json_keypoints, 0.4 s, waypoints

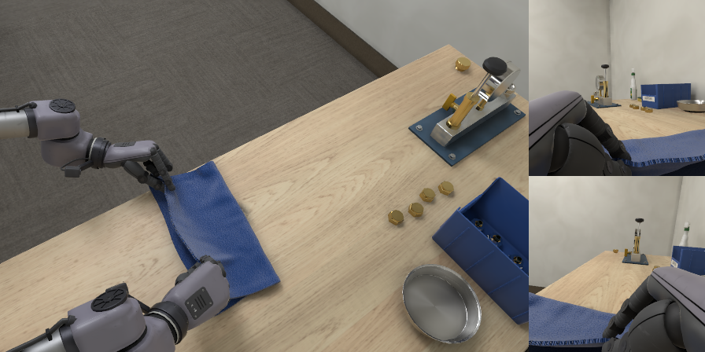R 508 -111 67, 29 56 -77, 95 -7 31, 0, tips 15 39 125, 21 52 126, 5 44 67, -12 42 59, -27 39 54. L 528 94 38, 35 -68 -64, -87 1 -49, 0, tips 14 -40 126, 21 -52 126, 5 -44 67, -11 -40 59, -27 -38 54. Base. Camera 403 -369 757, 37 44 -82, 85 -52 10
{"right": {"points": [472.8, -177.9, 159.6, 498.5, -109.8, 63.7, 517.5, -111.2, 69.9], "thumb": [14.8, 39.3, 125.1], "index": [20.8, 52.4, 126.2], "middle": [5.0, 44.1, 66.7], "ring": [-11.6, 41.7, 58.8], "little": [-27.5, 39.3, 54.2]}, "left": {"points": [485.5, 175.5, 115.7, 519.0, 94.2, 33.4, 536.5, 93.9, 43.2], "thumb": [14.3, -39.9, 125.6], "index": [20.9, -52.5, 126.3], "middle": [5.0, -43.9, 67.2], "ring": [-11.5, -40.5, 59.1], "little": [-27.2, -37.9, 54.2]}, "base": [0.0, 0.0, 0.000]}

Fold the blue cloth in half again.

{"right": {"points": [445.4, -181.1, 122.1, 488.8, -111.6, 33.9, 506.3, -113.1, 43.6], "thumb": [15.8, 49.1, 121.8], "index": [19.8, 42.2, 122.1], "middle": [5.0, 44.0, 66.3], "ring": [-11.5, 42.0, 58.3], "little": [-27.5, 39.3, 53.2]}, "left": {"thumb": [16.6, -57.4, 119.1], "index": [20.0, -36.6, 119.5], "middle": [5.0, -44.9, 63.3], "ring": [-11.5, -42.0, 56.3], "little": [-27.2, -38.9, 52.2]}, "base": [0.0, 0.1, 0.000]}
